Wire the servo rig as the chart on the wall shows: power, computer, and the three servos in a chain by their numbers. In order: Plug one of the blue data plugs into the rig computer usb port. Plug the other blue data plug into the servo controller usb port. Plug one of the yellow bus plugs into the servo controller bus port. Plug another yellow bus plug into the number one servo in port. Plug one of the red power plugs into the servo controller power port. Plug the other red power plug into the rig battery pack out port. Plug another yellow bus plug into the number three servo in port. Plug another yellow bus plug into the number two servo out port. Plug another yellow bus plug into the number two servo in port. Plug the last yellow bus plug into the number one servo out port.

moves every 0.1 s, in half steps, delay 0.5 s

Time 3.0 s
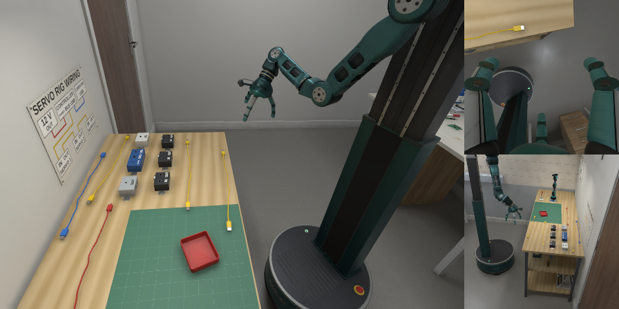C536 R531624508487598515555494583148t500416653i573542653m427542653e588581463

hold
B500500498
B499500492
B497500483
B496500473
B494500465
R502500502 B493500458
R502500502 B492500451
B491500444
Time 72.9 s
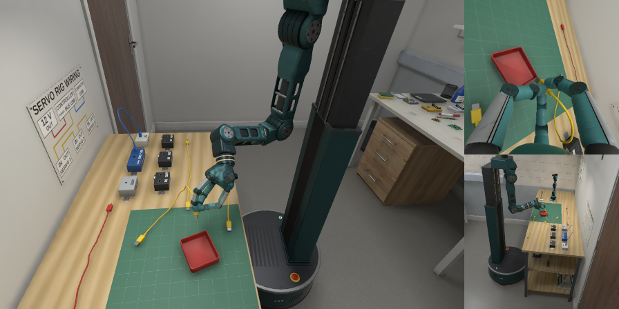C536 R484648382449561439415475546004t500501644i512507651m487508651e551617462

R455506579542484518500i460484463m541484462
R430496567534492519500i460484463m541484462
R412492557526500518500i460484464m541483462
R402488549520504517500i460484464m541483462
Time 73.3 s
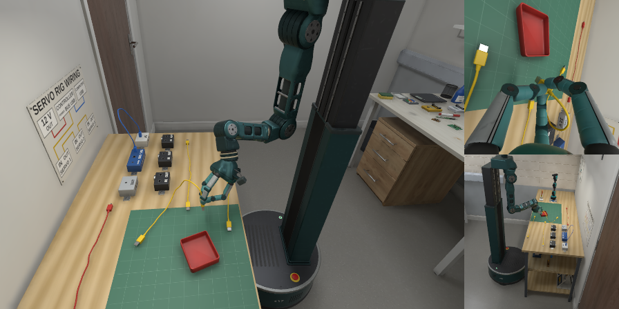C536 R486654397450569448415448511004t500501644i512507651m487508651e554617465

R397486544514506514500i460484464m541483462
R397486544513506512500i459484463m541484462
R399486547509508509500i459484463m541484462
R400486549507508507500t500499501i460484464m541484462
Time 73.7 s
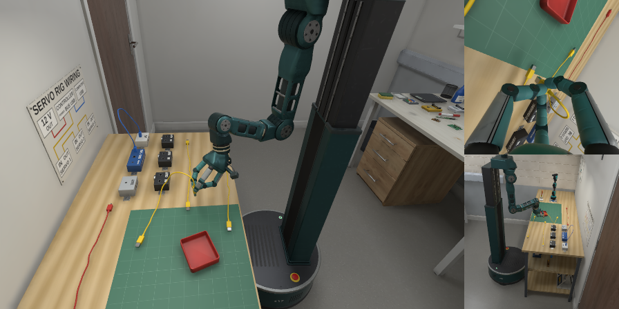C536 R476655414445575462423437487004t500501644i512507651m487508651e551617463

R404488553505510505500i460484464m541484462
R405488558504510503500i460484464m541484462
R407488560502510500500i460484464m541484462
R411486562500510498500i460484464m540484462
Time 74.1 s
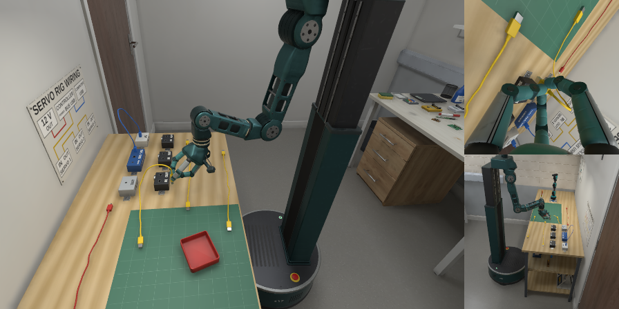C536 R454652424437573472429432482004t500501644i512507651m487508651e539616459

R416488569498510498500i460484464m540484462
R421490574498512498500i460484464m540484463
R429496579497512495500i460484464m540484463
R434502584497512494500i460484464m540484463
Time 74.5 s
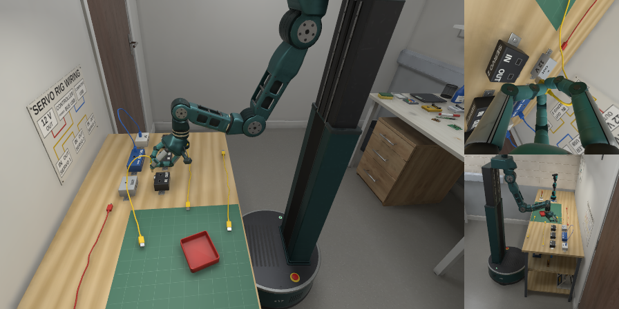C536 R433650437434572478429431485004t500501644i512507651m487507651e524612458

R449514578497510492500i460484464m540484463
R467528566497508492500i460484464m540484463
R481536548i460484464m540484463
R490534531502502500500i460484464m540484463
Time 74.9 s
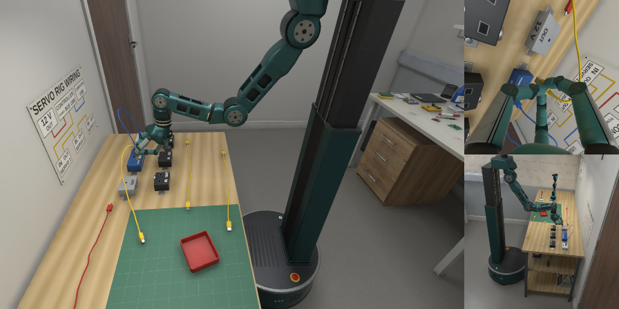C536 R415648452434573482427432492003t500501644i512507651m487507651e507604462

R494524515i460484464m540484463
R497510506i460484464m540484463
Ri460484465m540484463
Rt500501500i460484465m540484463
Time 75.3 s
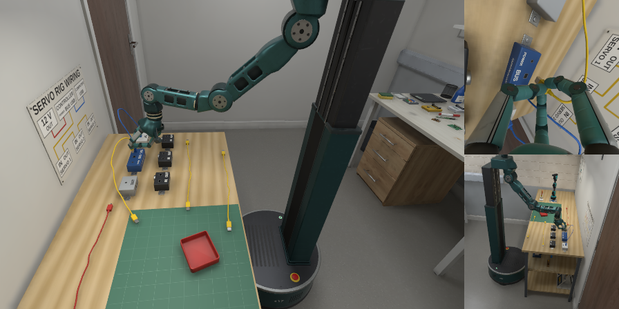C536 R405652468437576484423436498003t500501644i512507651m487507651e494594470

Ri460484465m540484463
Ri460484465m540484463
Ri460484465m540484463
Ri460484465m540484463
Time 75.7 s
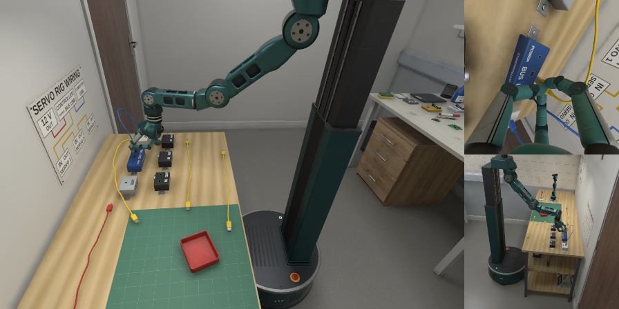C536 R404656471437576485423436498003t500501644i512507651m487507651e492591472

Ri460484465m540484463
Ri460485465m540484463
Ri460485465m540484463
Ri460485465m541484463
R500506500501500504500i460485465m541484463
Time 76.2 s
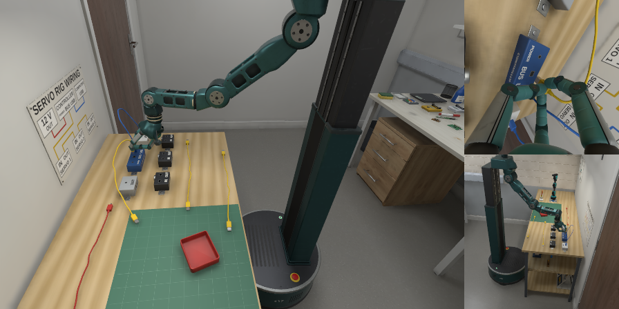C536 R404656471437576486423436498004t500501644i513507651m487507651e492591472

R502516500505496509500i460485465m540484463
R502520498505494509500i460485465m540484463
R502518500i460485465m540484463
R500514500500500502500i460485465m541484463
R500512502i460485465m541484463
R500512500i460485465m540484463
R500512500i460485465m540484463
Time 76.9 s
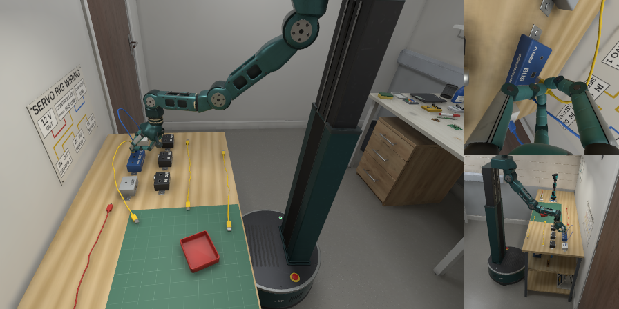C536 R404659471434574486426433495004t500501644i513507651m487507651e493592471

R500512500i459484464m541484463
R500514500i459484464m541484463
R500512500i460485465m541484463
Ri460485464m541484463
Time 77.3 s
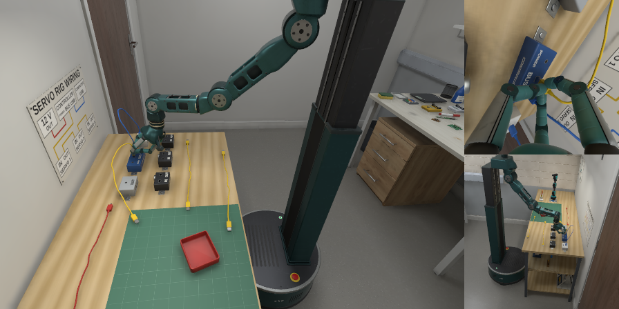C536 R404662471433573486427432495004t500501644i513507651m487507651e494593471

Ri459484464m541484463
Ri459485464m541484463
Ri460485465m541484463
R502512500i460485465m541484463
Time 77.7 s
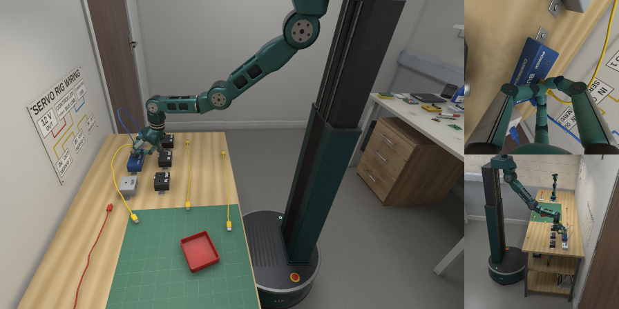C536 R404663471433573486427432495004t500501644i513507651m487508651e493592471

R502516500i460485465m541484463
R502522500i459484464m541484463
R502526500i459484464m541484463
R504530501t500500501i459484464m541484463
R504532501t500511491i464479468m535480468
R504532501
